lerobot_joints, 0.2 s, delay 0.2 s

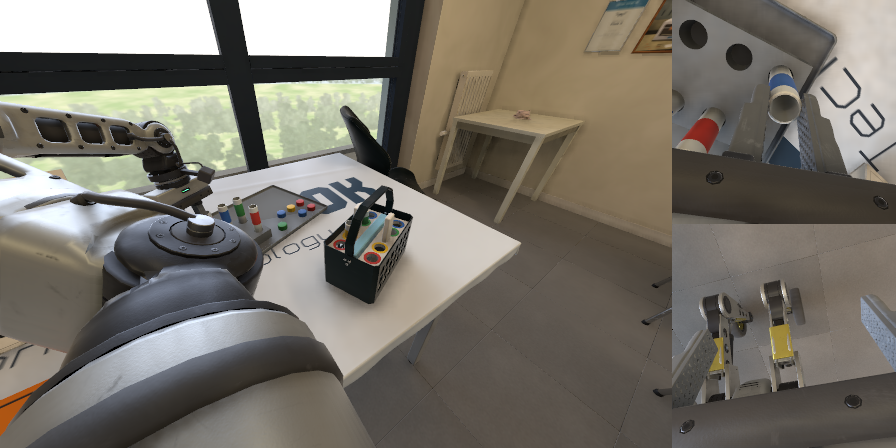R joints 107 49 -70 112 -65 115 -109, 351 -198 1047, 0 0 -100, 0 -100 0, 110. L joints 64 144 -90 101 -61 74 -103, 40 596 867, 10 -14 -99, -80 -60 0, 23. Torso joints 302. Base. Head 58 36. Camera 86 74 1191, 43 69 -59, 85 -53 0
{"right_j1.pos": 107.3, "right_j2.pos": 48.9, "right_j3.pos": -69.9, "right_j4.pos": 111.6, "right_j5.pos": -65.1, "right_j6.pos": 115.4, "right_j7.pos": -109.5, "right_grip.pos": 100, "left_j1.pos": 63.7, "left_j2.pos": 144.4, "left_j3.pos": -89.6, "left_j4.pos": 101.0, "left_j5.pos": -61.2, "left_j6.pos": 73.6, "left_j7.pos": -102.9, "left_grip.pos": 21, "t1.pos": 301.8, "forward.pos": 0.0, "left.pos": 0.0, "turn_left.pos": 0.0, "pan.pos": 58.0, "tilt.pos": 35.9}

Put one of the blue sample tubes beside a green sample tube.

{"right_j1.pos": 107.3, "right_j2.pos": 48.9, "right_j3.pos": -69.9, "right_j4.pos": 111.7, "right_j5.pos": -65.1, "right_j6.pos": 115.3, "right_j7.pos": -109.5, "right_grip.pos": 100, "left_j1.pos": 62.0, "left_j2.pos": 146.3, "left_j3.pos": -83.8, "left_j4.pos": 100.3, "left_j5.pos": -58.8, "left_j6.pos": 78.9, "left_j7.pos": -102.8, "left_grip.pos": 0, "t1.pos": 302.4, "forward.pos": 0.0, "left.pos": 0.0, "turn_left.pos": 0.0, "pan.pos": 57.9, "tilt.pos": 35.9}
